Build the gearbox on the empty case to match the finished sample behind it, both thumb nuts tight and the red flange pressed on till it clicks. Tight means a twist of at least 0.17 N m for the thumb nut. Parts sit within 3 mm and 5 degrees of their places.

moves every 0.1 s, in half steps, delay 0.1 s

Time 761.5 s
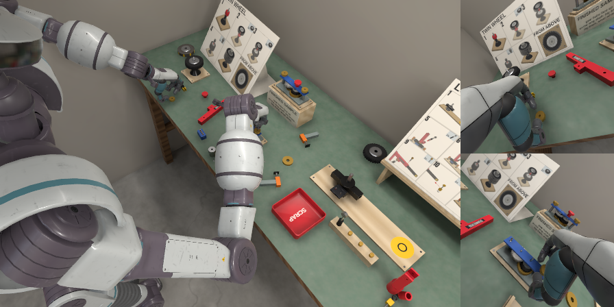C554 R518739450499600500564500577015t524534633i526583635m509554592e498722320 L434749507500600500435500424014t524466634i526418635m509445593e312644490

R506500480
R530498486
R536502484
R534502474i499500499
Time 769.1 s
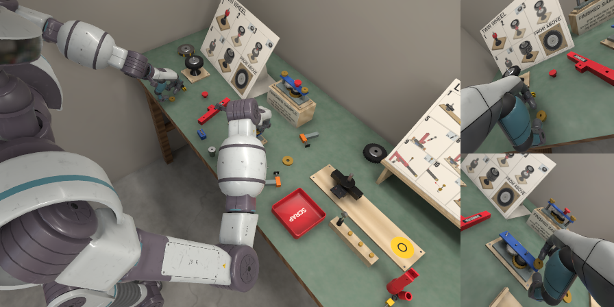C554 R524739442500600500564500577017t524534634i525587636m509554592e500722312 L434749507500600499435500424014t524466634i526418635m509445593e312644490

R542498538i500495498e518480536
R518498550i500499500
R482502530
R466502516i500501500
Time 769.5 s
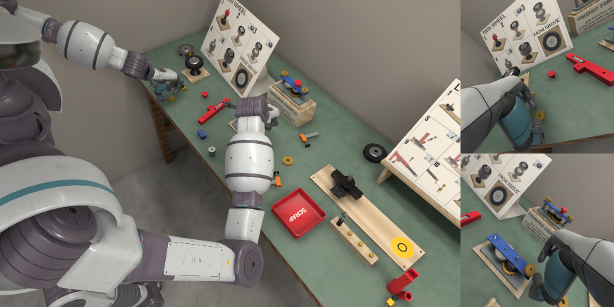C554 R528739448500600500564500577016t520532633i526583635m509554592e502720318 L434749507500600500435500424014t524466634i526418635m509445593e312644490

R464500520t505501500
R470502534t507502499
R476504538t507502498
R466506506
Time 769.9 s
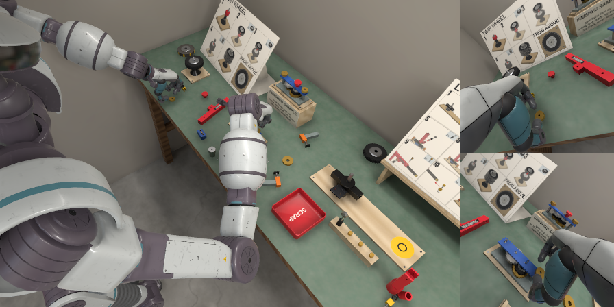C554 R522738451500600501564500577017t524531634i526583635m509554592e500721321 L434748506500600500435500424014t524466634i526418635m509445593e312644490

R456504464t501502499
R480500452t498500500
R516496468
R534498482
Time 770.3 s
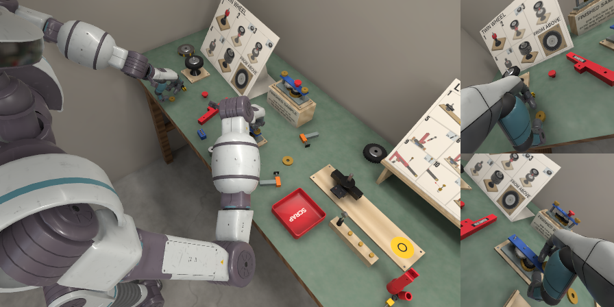C554 R517738447500600501564499577015t525533633i526584635m509554592e498723317 L434748507500600500435500424014t524466634i526418635m509445593e312644490

R538502480
R538502464e516492466
R530504458i499496499e514496464
R536502494i499494499e512490498
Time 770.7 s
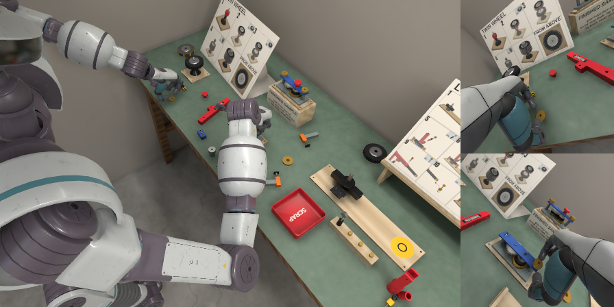C554 R523739443500600500564500577017t525533633i525588636m509554592e500722314 L434749508500600499435500424014t524466634i526418635m509445593e312644490

R540500538i500496499e512484538
R518496550i500499500
R484504530i500501500
R466504516
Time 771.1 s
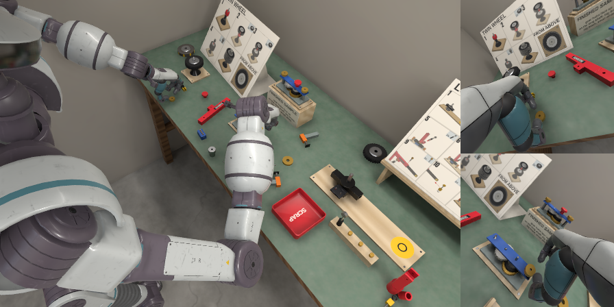C554 R528739448500600500564500577015t521533633i526582635m509554592e502719317 L434749507500600500435500424014t524466634i526418635m509445593e312644490

R464500522t505500501
R468502536t508501500
R474504540
R466506506t505503498
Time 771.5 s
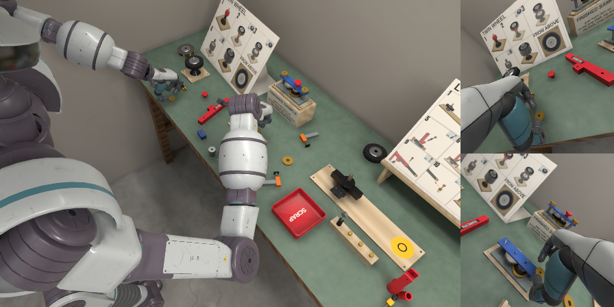C554 R522738451500600501564500577017t524531634i526583635m509554592e500721321 L434748506500600500435500424014t524466634i526418635m509445593e312644490

R456504462t501501499
R480500450t498500500
R516496468
R534498482
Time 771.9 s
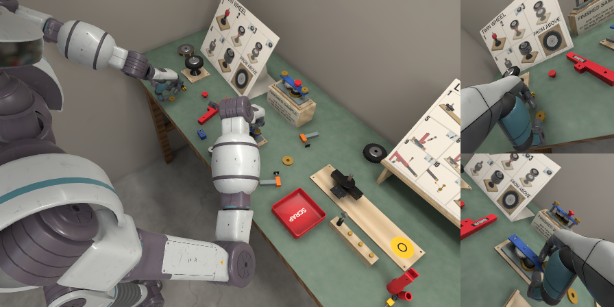C554 R517739447500600501564499577015t525533633i526583635m509554592e497724318 L434748507500600500435500424014t524466634i526418635m509445593e312644490

R538502480e518490478
R538502464e518492466
R528504454i499496499
R510504464i500494499
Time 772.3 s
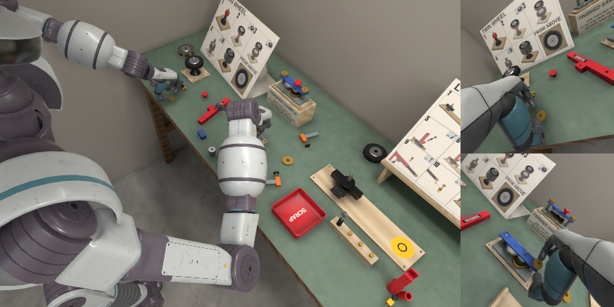C554 R523739443500600500564500577017t524533633i525588636m509554592e500722314 L434749508500600499435500424014t524466634i526418635m509445593e312644490

hold
Ri500499500
R500502504i500501500
hold
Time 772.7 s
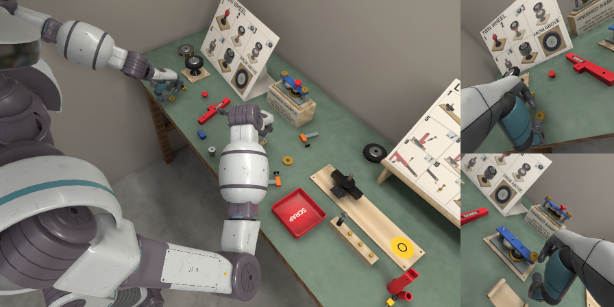C554 R523739440500600501564499577014t524533633i526582635m509554592e500722310 L434748507500600500435500424014t524466634i526418635m509445593e312644490

hold
hold
R524500530
R542500556i500501500
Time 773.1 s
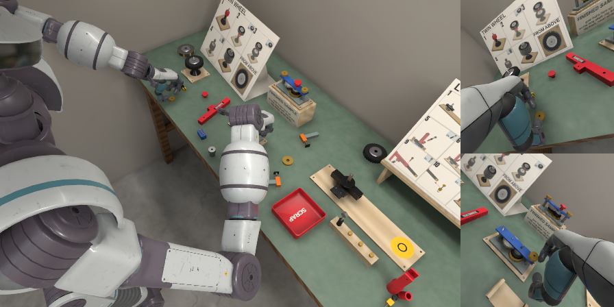C554 R524739440500600501564500577015t524533633i526583635m509554592e500722310 L434748507500600500435500424014t524466634i526418635m509445593e312644490

R524498552
R486502526
R466500516
R462500522i500499500
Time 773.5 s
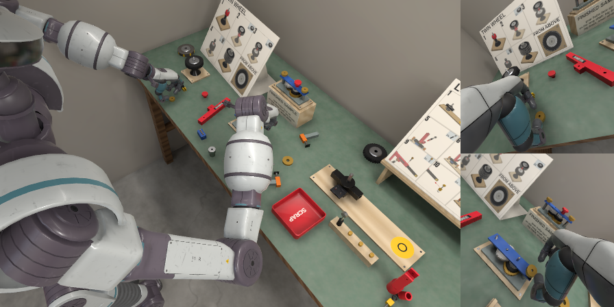C554 R527739448500600500564500577015t519534633i526584635m509554592e501720318 L434749507500600500435500424014t524466634i526418635m509445593e312644490

R468500536t507500500
R474502540t507501499
R466504506t506503498e492506500
R458504462t501502499
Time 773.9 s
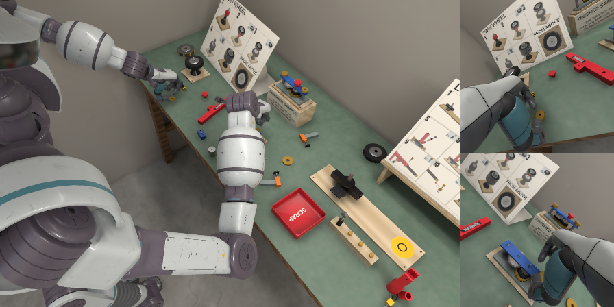C554 R521738454500600500564500577016t526532633i526583635m509554592e499721323 L433749507500600500435500424014t524466634i526418635m509445593e312644490

R482502450t498500500
R514498470
R532498482
R538502480i499500500
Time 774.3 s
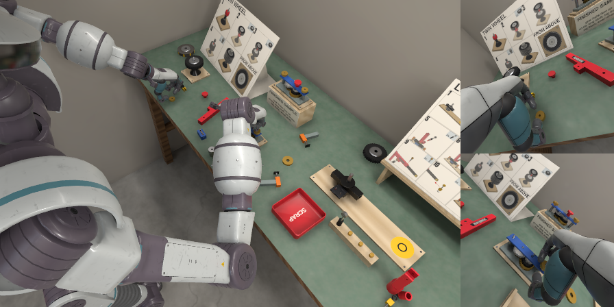C554 R517739447500600501563499577015t525533633i527583635m509554592e498723317 L434748507500600500435500424014t524466634i526418635m509445593e312644490

R540500464
R544500456i498501501
R554504482
R546506530i500495499
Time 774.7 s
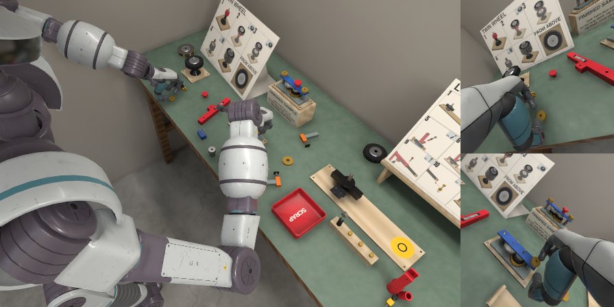C554 R524739442500600500564500577017t525533633i525586636m509554592e500722313 L434749507500600499435500424014t524466634i526418635m509445593e312644490

R518498546
R480500534i500500499
R464502520
R464500520
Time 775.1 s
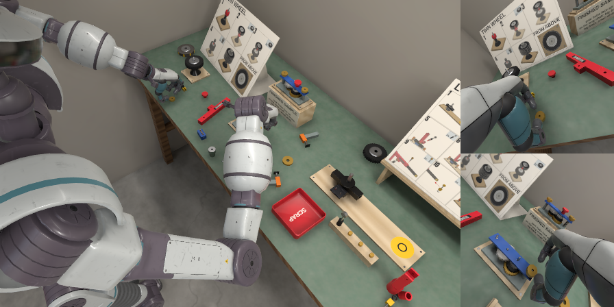C554 R527739448500600500564500576015t518533633i526583635m509554592e501720318 L434749507500600499435500424014t524466634i526418635m509445593e313644490

R466500532e492500530
R464500540t510500501
R446500514t513501500
R432504480t518502499
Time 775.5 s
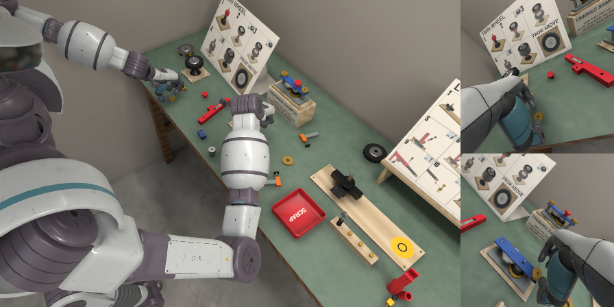C554 R524738450500600500564500577017t508532634i526583635m509554592e500720321 L435748506500600500435500424014t524466634i526418635m509445593e313644490

R466506470t517503498
R514498476t503500500
R538498480t497500500
R534502476
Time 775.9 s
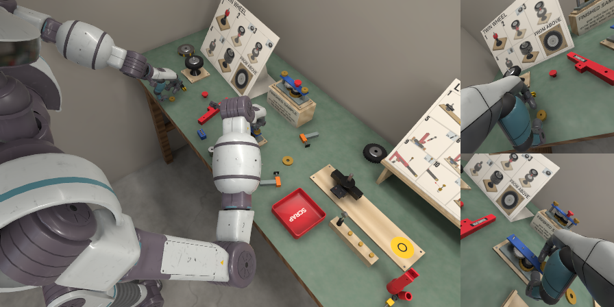C554 R518738447500600501564499577015t528534633i526583635m509554592e498723317 L433748507500600500435500424014t524466634i526418635m509445593e312644490

R534502464i499500501
R542502456
R564504482i498500501
R582506510i496498500e522478522
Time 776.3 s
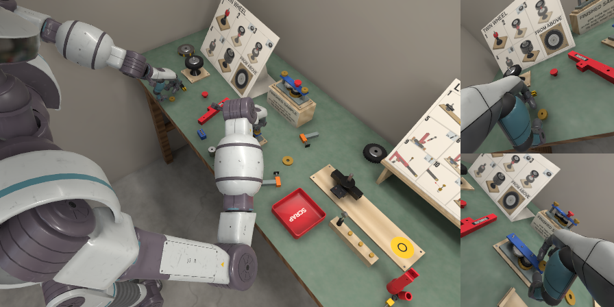C554 R519738447500600501561499579015t525534633i529584635m509554592e500722315 L432749508501600499435500424014t524466634i526418635m509445593e312644490

R564504514
R494504518
R462502520
R458496526
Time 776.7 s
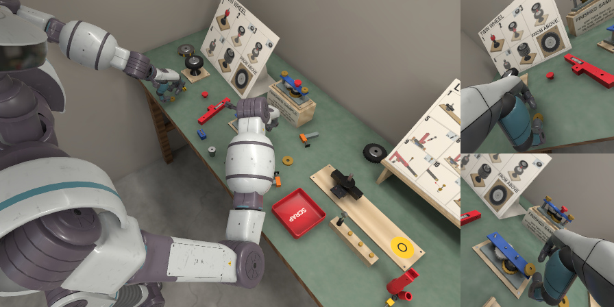C554 R528739447499600500564500577015t522533633i525583635m509554592e502720317 L436749506499600500435500424014t524466634i526418635m509445593e313644490

R466496536
R470500538t509500500
R482504516t510503499
R488506486t506503498
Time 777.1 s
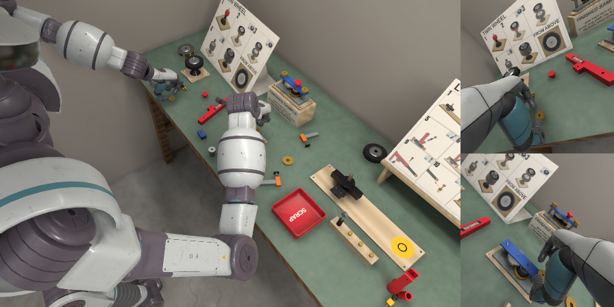C554 R521738453500600501564500577016t523532634i525583635m509554592e499721322 L434748506500600500435500424014t524466634i526418635m509445593e312644490

R504502466t501501500
R516498468500498500500t498500500
R516498482500486500500
R508502496500472500500
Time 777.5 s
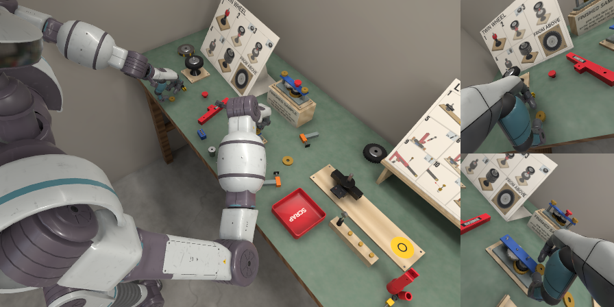C554 R523739447500600500561499579015t525534633i525583635m509554592e500721317 L434748507500600500435500424014t524466634i526418635m509445593e312644490

R502502504500466502500
R500500504500464502500e530478482
R500500500500464502500
R502500498500464502500
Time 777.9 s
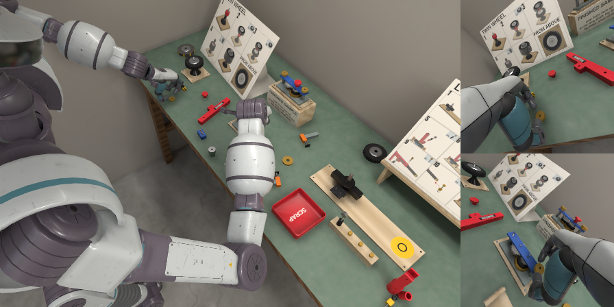C554 R523739448500600500543500590015t524533633i525583635m509554592e504719314 L434749507500600500435500424014t524466634i526418635m509445593e312644490

R502500500500464502500
R502498502502464502500
R500500502502464502500
R502500500500466500500
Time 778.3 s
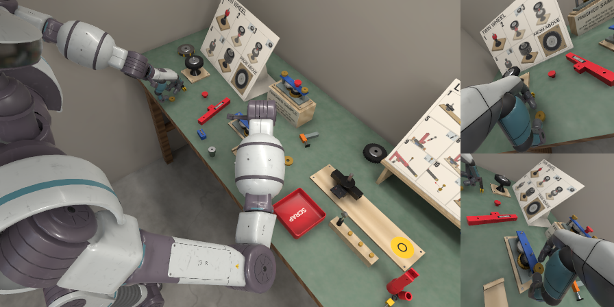C554 R523739448500600500519500598015t524533633i525583635m509554592e509714312 L434749507500600500435500424014t524466634i526418635m509445593e312644490

R500500500500478500500
R500500500
R500500500500498502500
hold
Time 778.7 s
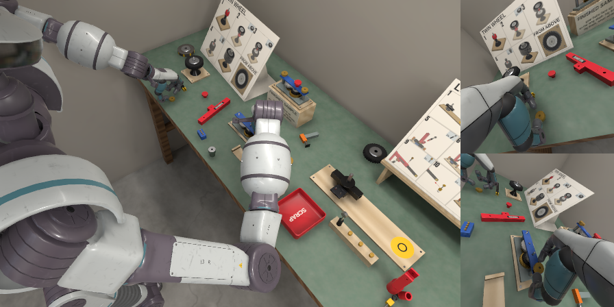C554 R523739448500600500506500600015t524533633i525583635m509554592e512712312 L434749507500600500435500424014t524466634i526418635m509445593e312644490

hold
R500502502t500501500i500498500
Rt500505500i501495500
R500502500t500508500i501492500
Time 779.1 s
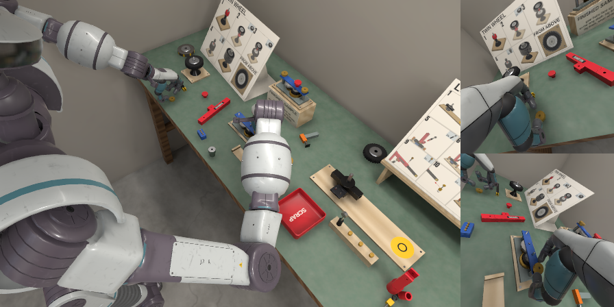C554 R523739448500600500505500600014t524534633i526582635m509554592e512712312 L434749507500600500435500424014t524466634i526418635m509445593e312644490

Rt500510500i501495500
Rt500497500i500499500
Rt500504497i501493496m500500499
R500502502498504500500t502512493i503485492m500499496
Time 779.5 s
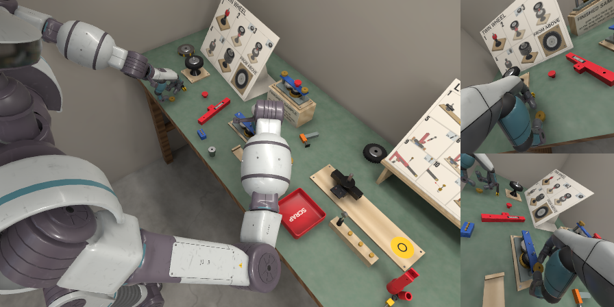C554 R523739448500600500505500600010t524536634i526578636m509554592e512712312 L434748507500600500435500424014t524466634i526418635m509445593e312644490

R500500500498516500500t502519490i504480489
R498500500500530500500t502518491m500500496
R498500498500538500500t503520491i504480490m500500496
R500498498500540498500m500500496
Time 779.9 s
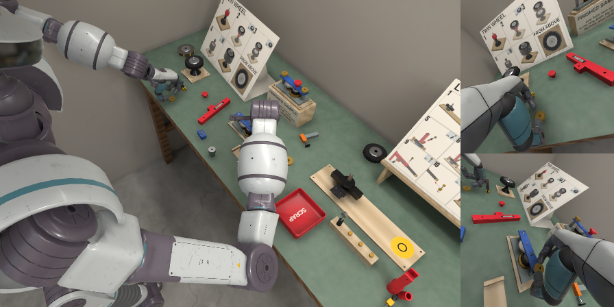C554 R523739448499600500519500598007t522537632i527576635m509554588e510713313 L434749507500600500435500424014t524466634i526418635m509445593e312644490

R500500498500540498500m500500496
R502502498500538498500m500500496
R502502498500526500500
Ri503480488m500500497
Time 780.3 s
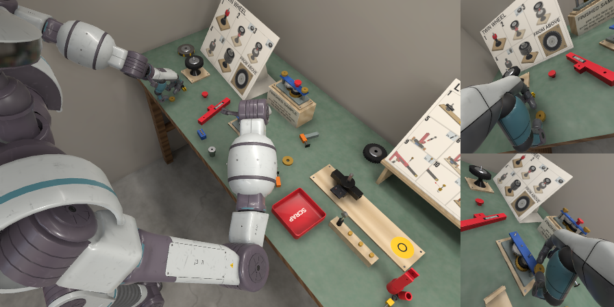C554 R522739448500600501544500590007t519538633i527576636m509554582e505718314 L434749507500600500435500424014t524466634i526418635m509445593e312644490

hold
R500502498t508520490m500501498
R496502500498504500500
R496502500498516498500
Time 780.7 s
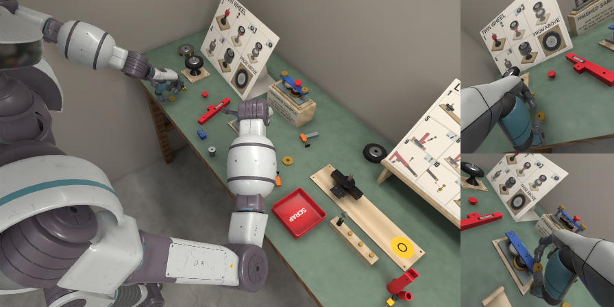C554 R524739448499600501547500588006t524538633i536575635m509555580e504718314 L434749507500600500435500424014t524466634i526418635m509445593e312644490

R496500500498530498500
R496500500500538500500
R496502502500540500500
R498500502500540500500t509519491i495481488m500501499e476512528
